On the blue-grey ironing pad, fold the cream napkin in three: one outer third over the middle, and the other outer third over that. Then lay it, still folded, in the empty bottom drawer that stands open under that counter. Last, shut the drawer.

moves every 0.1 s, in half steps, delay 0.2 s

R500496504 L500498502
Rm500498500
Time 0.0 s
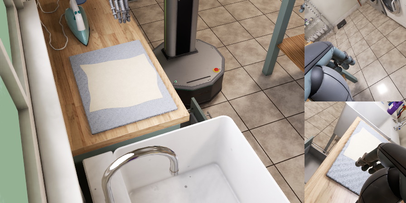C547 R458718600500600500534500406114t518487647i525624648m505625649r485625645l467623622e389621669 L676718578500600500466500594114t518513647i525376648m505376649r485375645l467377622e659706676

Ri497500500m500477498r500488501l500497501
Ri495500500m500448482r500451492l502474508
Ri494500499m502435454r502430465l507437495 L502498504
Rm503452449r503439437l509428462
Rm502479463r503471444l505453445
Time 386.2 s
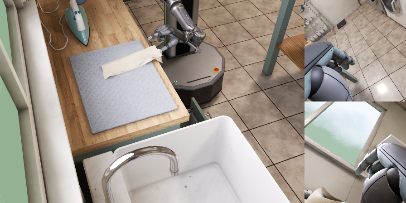C547 R495740563413529460474404488057t517503648i518604650m507552588r488548579l475546571e513725662 L676718579500600500466500594114t518513647i525376648m505376649r485375645l467377622e659706676

R466488474500498496500t504514501
R468490478t507518501
R471494484496498502500t509521501 L494496500
R473496488t511525501 L492496499
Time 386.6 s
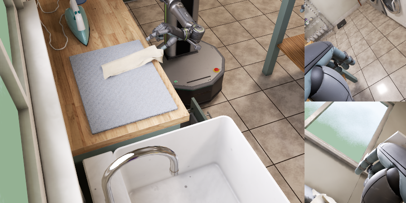C547 R494738560416536460468407484063t512496647i518604650m507552588r488548579l475546571e512726663 L677718579500600500466500594114t518513647i525376648m505376649r485375645l467377622e659706677

R473496488495498508500t513528500
Rt514530500
R477496490t515533499 L496498502
Rt515535498
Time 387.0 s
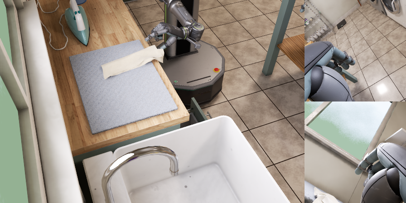C547 R493738559417540461465408483065t511495647i518604650m507552588r488548579l475546571e512726663 L677718579500600500466500594114t518513647i525376648m505376649r485375645l467377622e659706676

R477496488t516536497
Rt506516498
Rt495487502 L498498500
R506496504t492480503 L504498506
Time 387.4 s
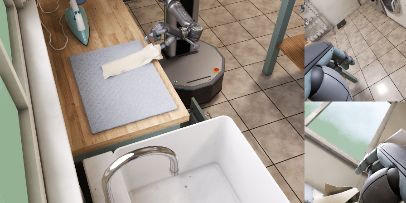C547 R490738558416537460467407484034t525526646i518604650m507552588r488548579l475546571e510726662 L676718578500600500466500594114t518513647i525376648m505376649r485375645l467377622e659706676

Rt493483502 L506498506
L504498506
hold
hold
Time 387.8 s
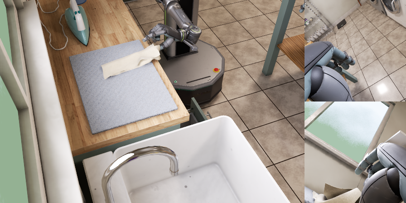C547 R490738558416534459469406485049t519511648i518604650m507552588r488548579l475546571e509726661 L676718579500600500466500594114t518513647i525376648m505376649r485375645l467377622e659706677

hold
R496498502
Rt500502500i500501500
Rt500506500i500497500
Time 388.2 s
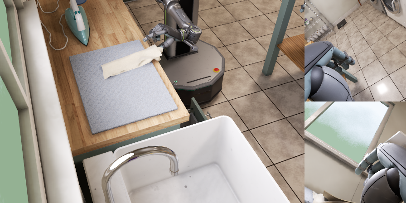C547 R490738558415534459469406485052t518508648i518604650m507552588r488548579l475546571e510726662 L677718579500600500466500594114t518513647i525376648m505376649r485375645l467377622e660706677

R500498502t500509500i500494500
R502498504t500511500i500490500
Rt500511500i500490500
R504498504t500510500i500490500
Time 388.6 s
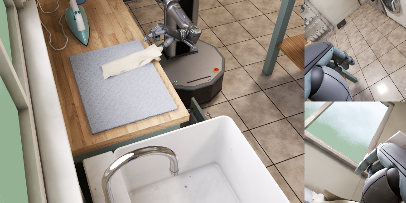C547 R490738558415534459469406485046t518513648i518601650m507552588r488548579l475546571e509726662 L676718579500600500466500594114t518513647i525376648m505376649r485375645l467377622e659706677

R504498504t500509500i500490500
Rt500509500i500489500
R502498504t500509500
R502498504t500503500i499493500
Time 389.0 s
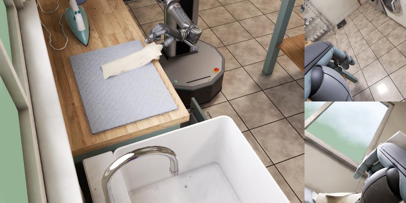C547 R491738558415534459469406485027t518525648i518589650m507552588r488548579l475546571e510726662 L676718579500600500466500594114t518513647i525376648m505376649r485375645l467377622e659706677

R502498504t500503500i499495500
R504498504t501505499i501492498m500500499r500500499l500500499
Rt501500500i500498499m500501500r501500500l500500499
R504498504t500501500r501500500l501500500
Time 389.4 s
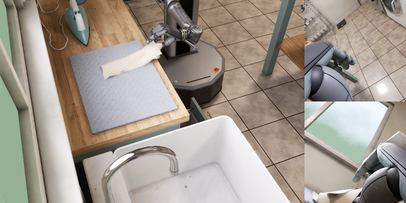C547 R491738558415534459469406485016t518532648i518580650m507552588r488548579l475546571e510726662 L676718579500600500466500594114t518513647i525376648m505376649r485375645l467377622e659706677

Rm500500501r500500501l500500501
R502498504
R502498504
R502500504
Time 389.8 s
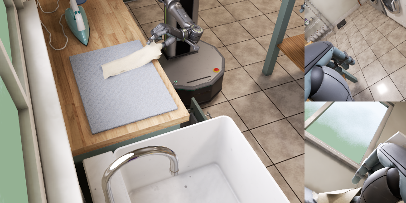C547 R492738559415534459469406485013t518534648i518578649m507552588r489548579l475546571e511726662 L676718579500600500466500594114t518513647i525376648m505376649r485375645l467377622e659706677

hold
hold
R500498502
hold
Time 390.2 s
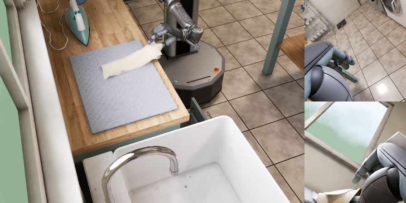C547 R492738559415534459469406485013t518534648i518578649m508552589r488548579l474546571e511726662 L676718579500600500466500594114t518513647i525376648m505376649r485375645l467377622e659706677

hold
Rt500503500i500499500
R498500502t500506500i500496500
R498502502
R498504502t500505500i500496500
R498504502t500505500i501496500
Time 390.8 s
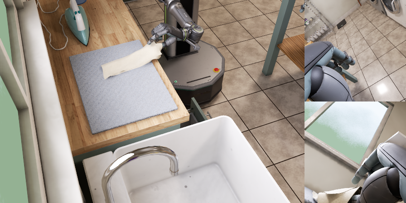C547 R493738559415534459469406485009t518537648i518576649m508552588r488548579l474546571e511726662 L676718579500600500466500594114t518513647i525376648m505376649r485375645l467377622e659706677

Rt500505500i501496500
R498502502t500505500i501496500
R500502502t500505500i500496500
R500504502t500505500i500496501
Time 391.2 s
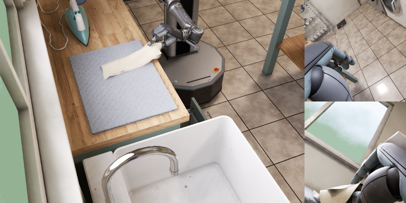C547 R492739559415534459469406485000t518543648i519571649m508552589r488548579l474546571e511726662 L676718579500600500466500594114t518513647i525376648m505376649r485375645l467377622e659706677

Rt500505499i500496500
R498502502t500505500i501495500
Rt500505500i501493500
hold
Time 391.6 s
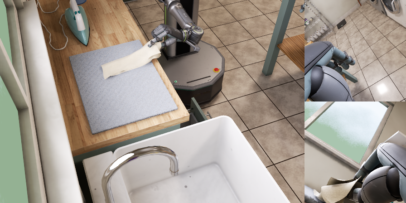C547 R493739559415534459469406485000t518548648i519567650m507552589r488548579l474546571e511726662 L676718579500600500466500594114t518513647i525376648m505376649r485375645l467377622e659706677

Rt500507499i501492498
Rt500509497i501491497m500500499r500500499l501500499
Rt501517494i503483494m500500497r500500497l501500497
Rt502525490i504475490m500500496r500500496
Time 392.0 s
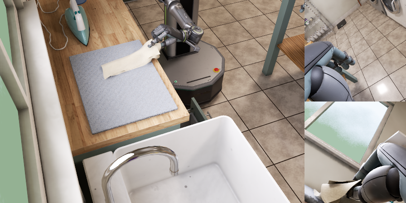C547 R492740559415534459469406485000t518548650i519567651m507552588r488548579l474546571e511726662 L676718579500600500466500594114t518513647i525376648m505376649r485375645l467377622e659706677

Rt502526489i504473489m500500496l501500497
Rm500500496r500500496l501501497
Rm500500496l501501497
Rm500500496r500500497l500500497
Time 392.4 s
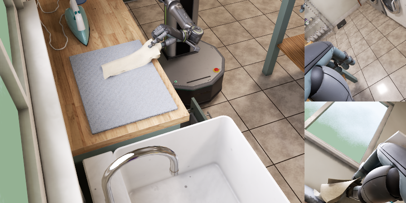C547 R492740559415534459469406485000t520549649i522566651m507552584r488548575l475547568e511726662 L676718579500600500466500594114t518513647i525376648m505376649r485375645l467377622e659706677

R500494502500500498500m500500496r500501497l500500497
R502476502502500494500m500500496r500501497
R504456502505500490500m500500497r500501497l500501497
R506434502507500485500m500501497r500501497
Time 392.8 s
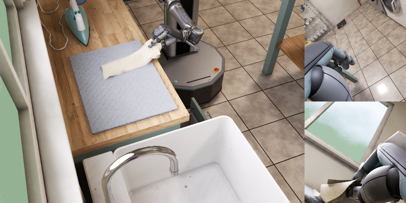C547 R492739559416534459469406485000t520548649i522565651m507552579r489548571l475547564e511726662 L676718579500600500466500594114t518513647i525376648m505376649r485375645l467377622e659706677

R506418504509500483500l500501498
R508410503509500481500m500501498r499501498l500501499
R508404503508498479500m500501499r499502499l500501499
R508402503510498477500r499502499l500501499
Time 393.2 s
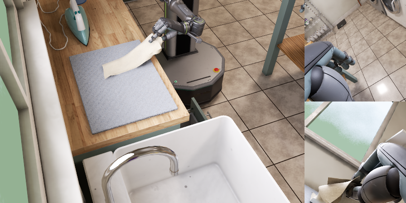C547 R494730559419543461462410481000t520548649i522565651m508553576r489549568l474548561e513726665 L676718579500600500466500594114t518513647i525376648m505376649r485375645l467377622e659706677

R506402502512496477500r500502499
R506400502512496475500
R506400502512496475500
R506400502512496475500
